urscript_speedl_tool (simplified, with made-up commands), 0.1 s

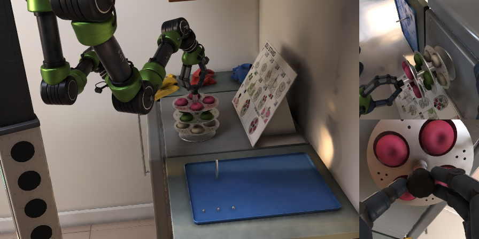R 13 658 1685, 0 100 0, -78 0 -62, 26, tips 0 -21 145, 12 22 147, -12 22 147. L -240 718 1757, 57 35 -74, 9 87 48, 126, tips 0 75 145, 12 -74 147, -12 -74 147. Base. Camera 1704, -3 42 91, 100 7 0

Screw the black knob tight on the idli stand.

right: speedl(in_tool([0.001, 0.005, 0.000, -0.01, 0.00, 0.96]), a=5)
right: rq_move(232)
right: set_thumb([0.000, 0.012, 0.002])
right: set_index([0.000, 0.000, 0.000])
right: set_middle([0.000, 0.000, 0.000])
left: speedl(in_tool([0.000, 0.000, 0.000, 0.00, 0.00, 0.00]), a=5)
left: rq_move(0)
left: set_thumb([0.000, 0.000, 0.000])
left: set_index([0.000, 0.000, 0.000])
left: set_middle([0.000, 0.000, 0.000])
set_base([0.000, 0.000, 0.00])
